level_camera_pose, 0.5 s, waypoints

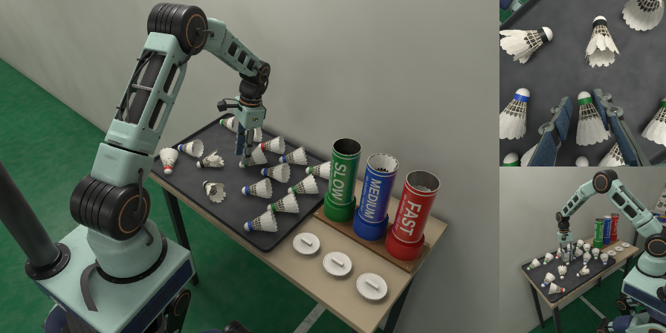R -72 780 956, -19 98 -8, -38 0 92, 40. Camera 845, -4 66 75, 100 6 0
R482695489481598492462500592040

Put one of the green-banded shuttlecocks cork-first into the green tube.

R482703489481598492462500592040
